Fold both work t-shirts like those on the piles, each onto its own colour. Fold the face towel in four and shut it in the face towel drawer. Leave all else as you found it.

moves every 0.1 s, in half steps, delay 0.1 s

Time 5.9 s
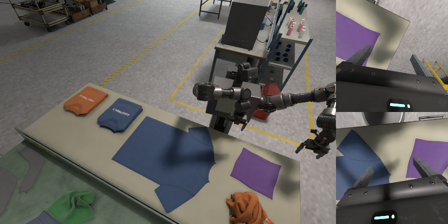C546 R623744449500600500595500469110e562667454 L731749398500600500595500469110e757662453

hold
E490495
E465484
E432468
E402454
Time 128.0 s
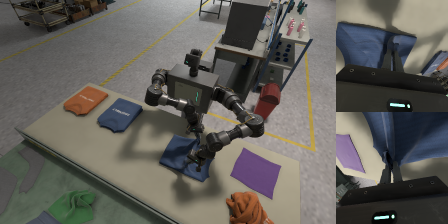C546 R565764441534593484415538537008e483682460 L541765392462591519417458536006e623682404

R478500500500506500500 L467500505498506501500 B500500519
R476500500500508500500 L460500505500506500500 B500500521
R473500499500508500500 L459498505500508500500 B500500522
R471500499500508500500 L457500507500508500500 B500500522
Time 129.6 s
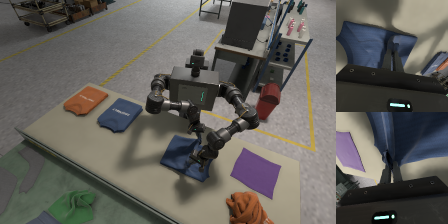C546 R567764441534593484414538536008e485681442 L544764392462591517416458535006e619682418

R469500497500508500500 L454500506500508500500 B500500519
R469500499500508500500 L455500507500508500500 B500500518
R472500500500508500500 L456500506500508500500 B500500517
R474500499500508500500 L460500505500508500500 B500500515
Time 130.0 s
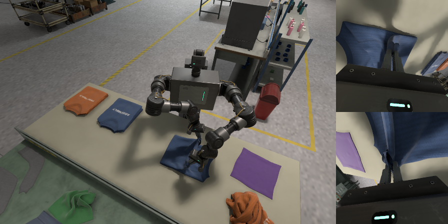C546 R566764441534593484414538536008e486681438 L543764392462591518416458535006e616683422

R476500499500508500500 L464500504500506500500 B500500514
R478500498500506500500 L466500504500506502500 B500500512
R480500498500506500500 L468500505500506502500 B500500510
R482500500500506500500 L472500504500506500500 B500500508
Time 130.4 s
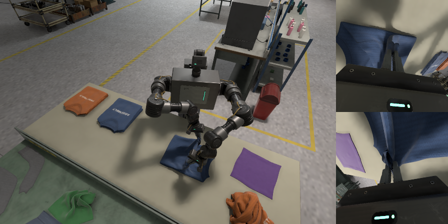C546 R565764441534593484415538536008e485681436 L541764392461590518417457536006e613684424

R484500499 L476498504 B500500507
R486498501500504500500 L482498501500504500500 B500500505
R490498501 L484500501
R492500501 L488500501
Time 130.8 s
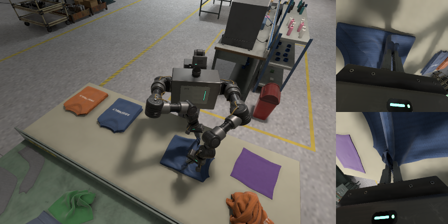C546 R564764441534593484415538538008e485680435 L539764392462591519417458537006e610684425

R494500498500502500500 L490500503500502500500
R496500500
R498500500 L496500502
hold
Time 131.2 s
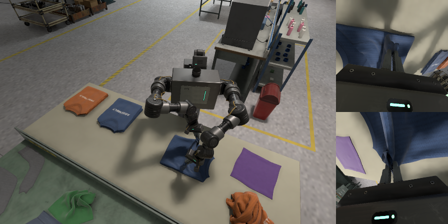C546 R563764441534593483416538539008e484680435 L538765392462591519418458538006e609684425

hold
hold
hold
R506508498500500502500 L506508498
R514518495502500506500 L514516495500500502500
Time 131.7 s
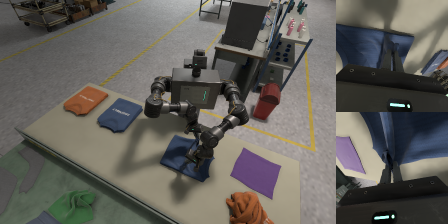C546 R563765441533593483416537539008e484681435 L538765392462591519418458538006e609684425

R523530490505500510500 L523528490502500504500
R529534488507500514500 L529536486502500506500
R529538488507500516500 L531542484503500508500
R527540488507502518500 L531540484503500508500
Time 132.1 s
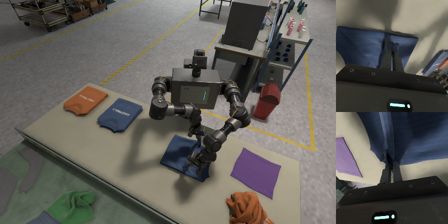C546 R568772438525596488413528540008e495684433 L543772390459589521419454537006e613690424

R525540488507502518500 L529540488505500508500
R527538488507500518500 L527540488505500508500
R525540490509500519500 L527544488505500508500
R525542490509500519500 L527542488503500508500
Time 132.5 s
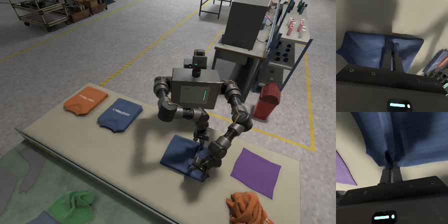C546 R573780436513599493410514542008e508688434 L549780387454586523422449536006e617697422

R523546490511500521500 L525544488503500508500
R521544491509500521500 L523544490505500508500
R518536493509500517500 L518536493505500508500
R512526495507500514500 L514526495502500506500
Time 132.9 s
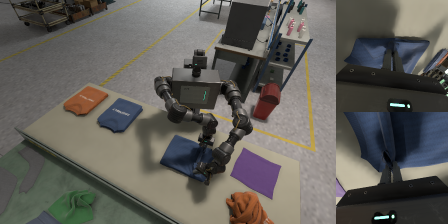C546 R578789434498600502409497542008e522694436 L554789385449582526425443534006e620705422

R506514498
R502504500 L502504500
hold
L498500500
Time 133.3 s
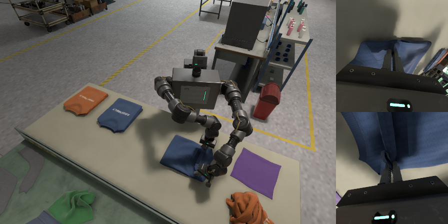C546 R578790434496600502410495542008e526695438 L554790385449582526426443534006e621706422

hold
R508504495498500498500 L508502497
R519508491495500492500 L521508491
R521510491495500492500 L525510488
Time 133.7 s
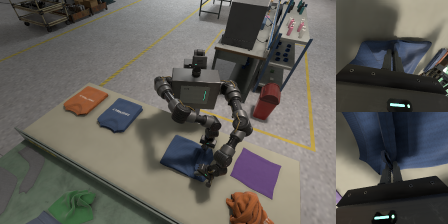C546 R581791433499600501409498542008e526696438 L557791384449582526426443535006e621707422

R514506493498500494500
hold
hold
hold
